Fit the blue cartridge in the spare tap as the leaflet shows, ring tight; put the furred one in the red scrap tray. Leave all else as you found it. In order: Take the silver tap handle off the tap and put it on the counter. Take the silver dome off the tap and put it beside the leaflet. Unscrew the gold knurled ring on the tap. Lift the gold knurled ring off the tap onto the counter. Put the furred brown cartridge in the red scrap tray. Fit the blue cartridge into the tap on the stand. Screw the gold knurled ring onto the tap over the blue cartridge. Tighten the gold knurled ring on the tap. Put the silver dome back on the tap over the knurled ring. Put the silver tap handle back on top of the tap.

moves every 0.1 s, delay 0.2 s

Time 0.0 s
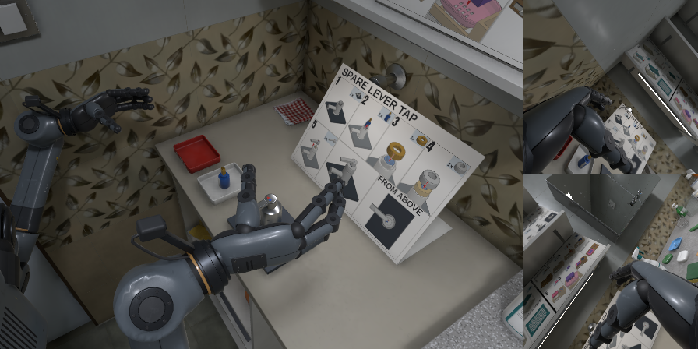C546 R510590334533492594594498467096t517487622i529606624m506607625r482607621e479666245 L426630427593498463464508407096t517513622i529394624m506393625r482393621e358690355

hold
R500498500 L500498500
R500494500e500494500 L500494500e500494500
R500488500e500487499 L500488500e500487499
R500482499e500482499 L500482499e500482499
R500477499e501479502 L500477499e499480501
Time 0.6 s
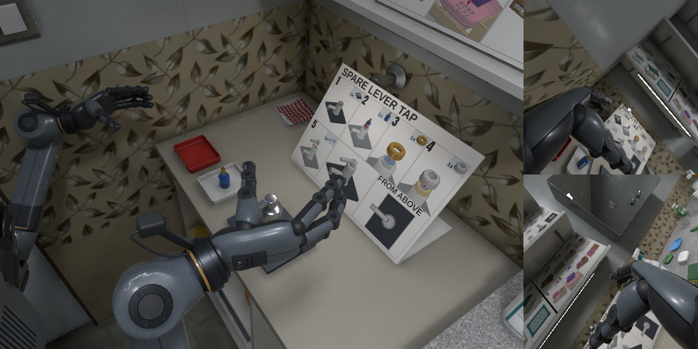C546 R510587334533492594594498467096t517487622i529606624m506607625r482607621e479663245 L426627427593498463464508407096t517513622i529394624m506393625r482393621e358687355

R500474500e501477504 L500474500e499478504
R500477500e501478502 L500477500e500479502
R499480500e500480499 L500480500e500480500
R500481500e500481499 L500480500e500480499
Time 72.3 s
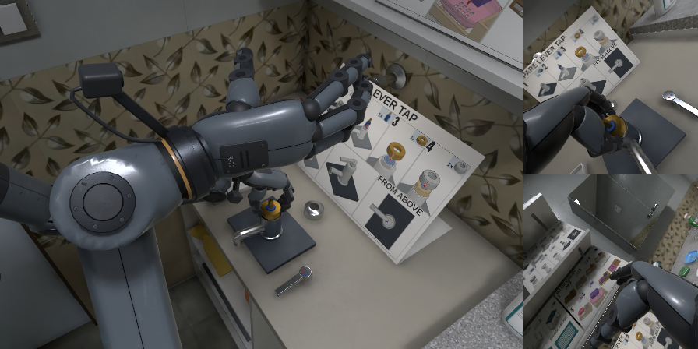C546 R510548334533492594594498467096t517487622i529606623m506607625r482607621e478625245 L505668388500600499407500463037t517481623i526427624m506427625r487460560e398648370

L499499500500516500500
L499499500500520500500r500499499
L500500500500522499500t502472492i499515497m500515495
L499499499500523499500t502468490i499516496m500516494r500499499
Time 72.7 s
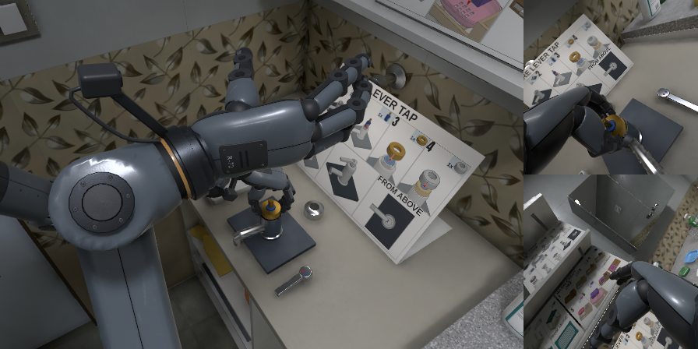C546 R510548334533492594594498467096t517487622i529606623m506607625r482607621e478625245 L505668388500600500402500480037t518481623i526427624m506427625r487459557e396646375

L499499499500523500500t502472492i499514497m500514495
L500499500500522500500t502474493
L500499500499522500500t502472492i499515497m500515495
L499499500500523500500t502473493i499514497
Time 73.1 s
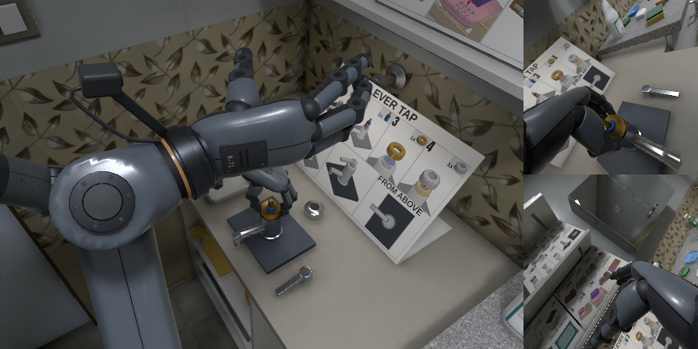C546 R510548334533492594594498467096t517487622i529606623m506607625r482607621e478625245 L505668388501600500401501515037t517480623i526427624m506427624r486458556e396642382

L499499500500523500500t502474493m500514496
L500500499500522500500t503471491i499516496m500516494
L500499499500522500500t503467490i499517496m500518494
L499499499500522500500t503467489
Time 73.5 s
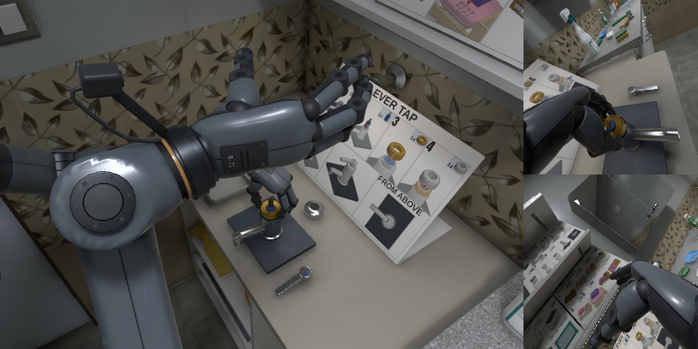C546 R510548334533492594594498467096t517487622i529606623m506607625r482607621e478625245 L505668388501600500412501548037t517480623i526427625m506427625r486458556e400637387

L499500499500522500500
L500500499500523500500t504467489
L500499499500523500500
L499499499500522500500
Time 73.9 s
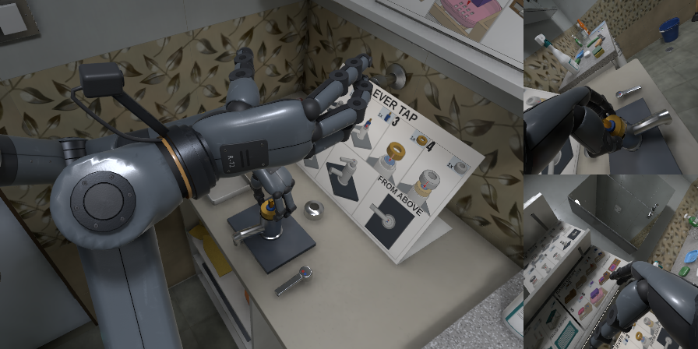C546 R510548334533492594594498467096t517487622i529606623m506607625r482607621e478625245 L505668388501600500434501575037t516481623i526427624m506427624r486458556e407632390

L500500499500522500500t505465488i499517495
L500500499500523500500
L499500499500523500500
L499500499500522500500
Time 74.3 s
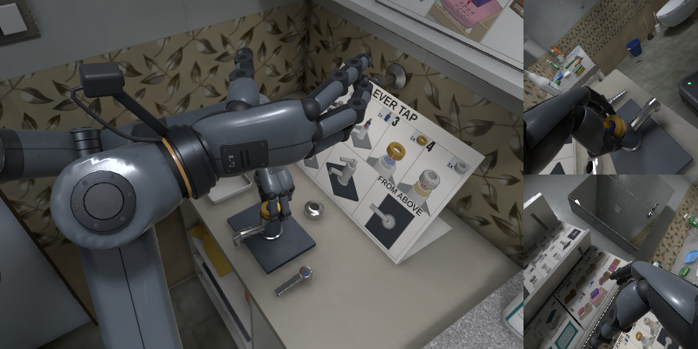C546 R510548334533492594594498467096t517487622i529606623m506607625r482607621e478625245 L505668388501600499463501593036t517481623i526427624m506428624r486458556e415627391

L499500499500522501500
L499500499501523501500
L499500499501523500500
L498500498500523500500e519486498
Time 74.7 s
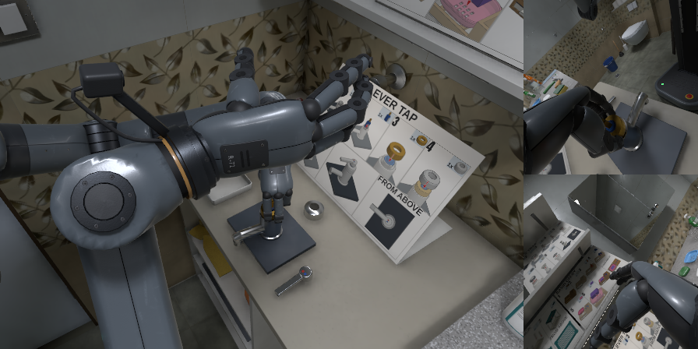C546 R510548334533492594594498467096t517487622i529606623m506607625r482607621e478625245 L505668388501600499497501600036t519481623i526427624m506428624r486458556e424622391

R499499499 L498500499500520500500t500465488e515484501
L498500499501514500500
L499499499500499500500
Lt496465488m500515494
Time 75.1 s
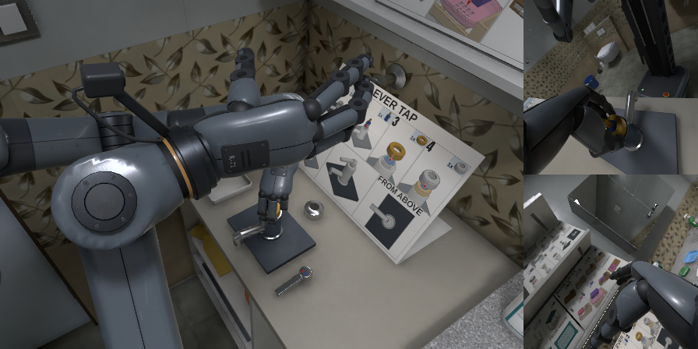C546 R511548334533492594594498467096t517487622i529606623m506607625r482607621e478625245 L506668388502600499527501596036t522481623i526427624m506429624r486458556e431617390

hold
hold
hold
L499499499t499469491i499516497m500514495
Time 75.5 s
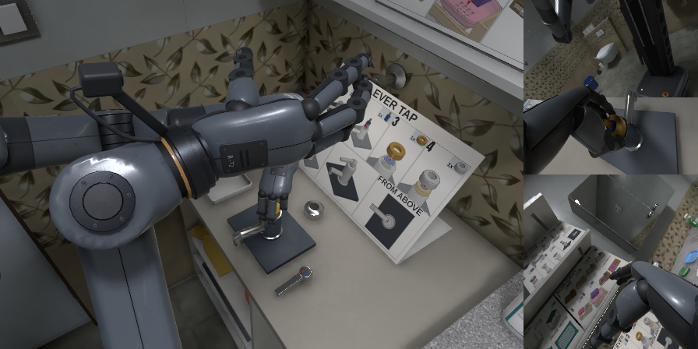C546 R510548334533492594594498467096t517487622i529606623m506607625r482607621e478625245 L505668388502600498523501597036t520481623i526427624m506429624r486458556e430617391

L499498499t498485497i500507499m500507498
Lt500501500i500500499m500500501e500495504
Li500499500m500499500
Lt500501500i500498500m500498500
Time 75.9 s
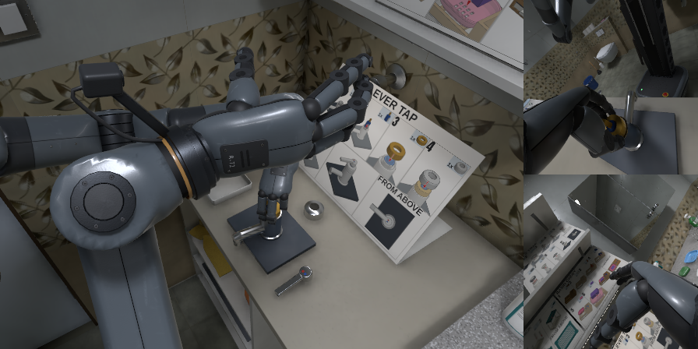C546 R510548334533492594594498467096t517487622i529606623m506607625r482607621e478625245 L505668388501600498523501597038t520482623i526427624m506428625r486458556e429616391

L499498500t499501499i500498500m500498499
L500494500t500502499i500496500m500496499
L500487500t498508500i501491501m500490500r500501504
L500476500t498512500i501486500m500486500r500503506e497486510
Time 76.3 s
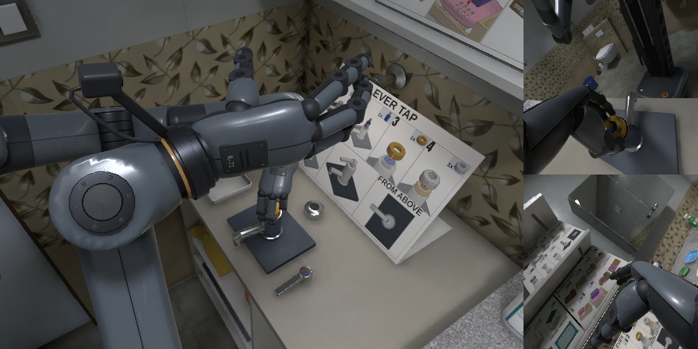C546 R510548334533492594594498467096t517487622i529606623m506607625r482607621e478625245 L505667388501600498524501597043t520485623i526424624m506426625r486458556e429616392

L502468501500497499500t497509500i501490500r500502508e496481513
L511472507501489497500t498504500i500496500e499486509
L522482513503481496500r500500504
L530495519504475495500
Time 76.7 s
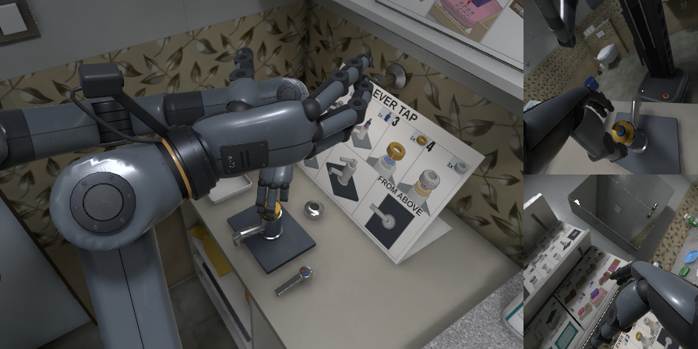C546 R510548334533492594594498467096t517487622i529606623m506607625r482607621e478625245 L507656388503600499520500598067t518495623i527411625m506412624r487460564e428610396

L535505521504472492500
L535517521504470491500
L532527520503469490500
L527539516502470489500
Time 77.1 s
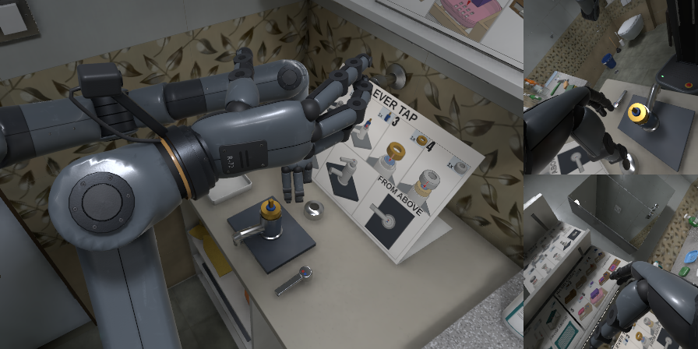C546 R510548334533492594594498467096t517487622i529606623m506607625r482607621e478625245 L520655397511599507481495598068t517496623i527411625m506411624r487460566e430610395

L521548513502471489500
L512546508502477490500
L505537503501484492500
L501521500501491495500
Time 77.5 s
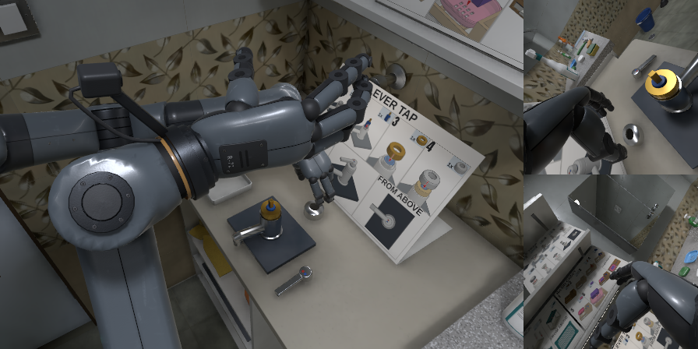C546 R510548334533492594594498467096t517487622i529606623m506607625r482607621e478625245 L531673404519597517440498580068t517496623i527411625m506411624r487460566e425620392

hold
hold
hold
L500501500
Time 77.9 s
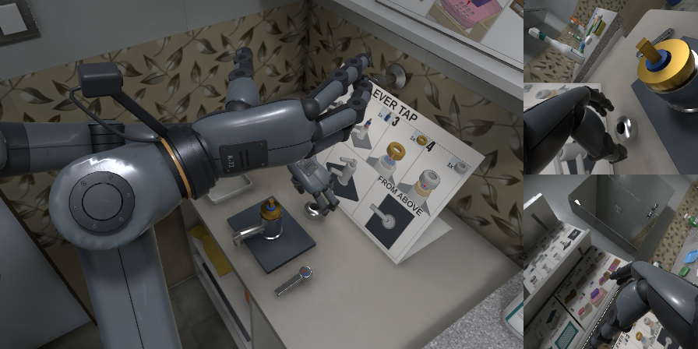C546 R510548334533492594594498467096t517487622i529606623m506607625r482607621e478625245 L532680404522595520431501573068t517496623i527411625m506411624r487460566e423623391

hold
hold
hold
L500508499t500493500i500504500m500505500
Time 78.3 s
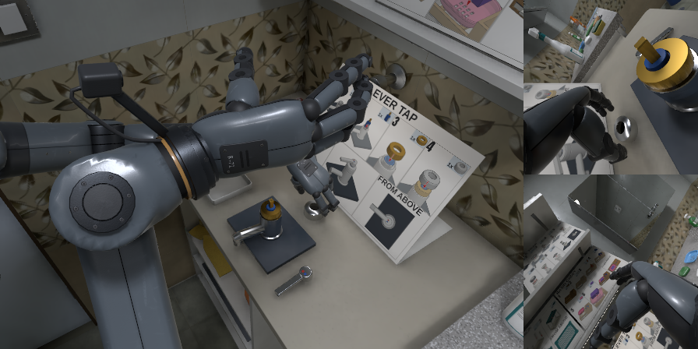C546 R510548334533492594594498467096t517487622i529606623m506607625r482607621e478625245 L532680404522595520432501573068t517496623i527411625m506411624r487460566e423623391

L500516499
L499518499t500494500i500504500m500505500
L499516500500499500500t500495500i500504500m500505500
L499510500t500495500i500504500m500505500
L500503500500500500500i500505500m500505500
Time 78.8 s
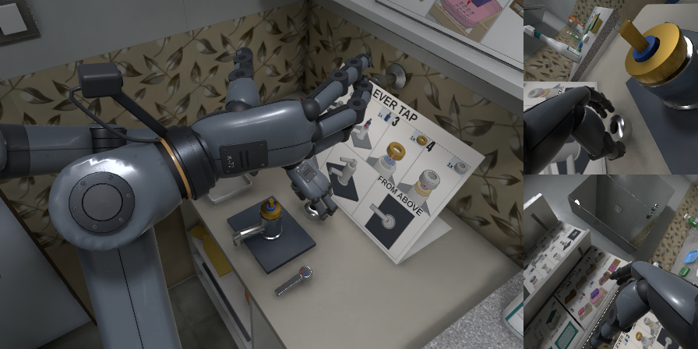C546 R510548334533492594594498467096t517487622i529606623m506607625r482607621e478625245 L532687404522595520431501573056t517489623i527416625m506417624r487460566e424625389

L500500500t500496500i500505500m500505500
Li500505500m500505500
Lt500501500i500505500m500499500
Lt500499500i500501500m500501500
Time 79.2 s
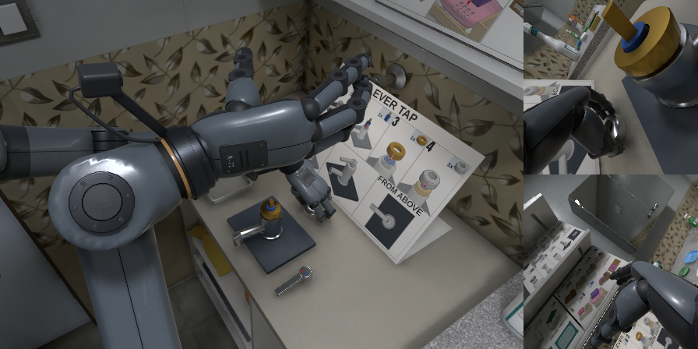C546 R510548334533492594594498467096t517487622i529606623m506607625r482607621e478625245 L532689404522595520431501572047t517485623i526422625m506422625r487460566e424625388

Lt500491499i500503499m500504499r500500499
Lt501483498i500506499m500508498r500500497
Lt501480497i499508499m500509498
Lr500500497
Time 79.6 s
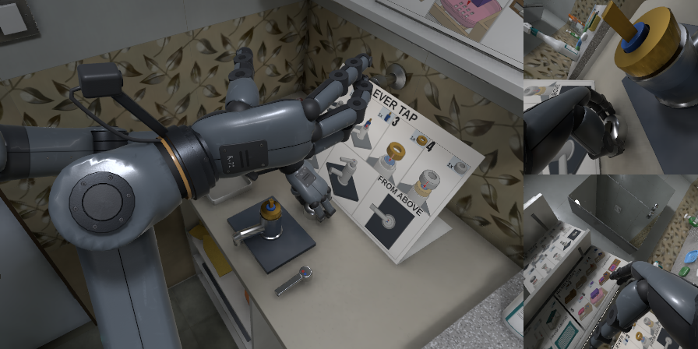C546 R510548334533492594594498467096t517487622i529606623m506607625r482607621e478625245 L532689404522595520431501572045t517485623i526423625m506423625r487460566e424625388

Li499510499m500511498r500500497
Lt502482497r500500497
L500498500r500500497
L500489500
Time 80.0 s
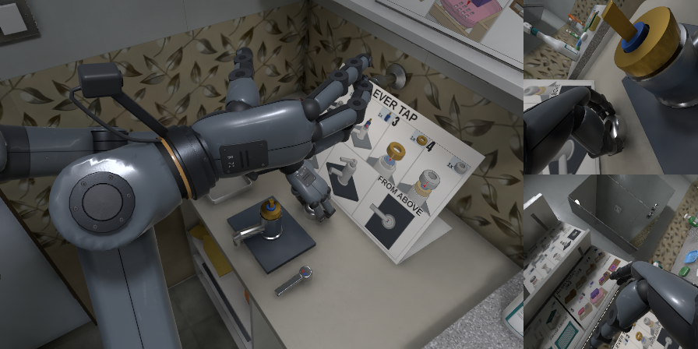C546 R510548334533492594594498467096t517487622i529606623m506607625r482607621e478625245 L532689404522595520431501572044t516484623i526424625m506423625r487460562e424625388

L499477500m500510497r500499498
L497462498
L494450497
L488446493r500499498
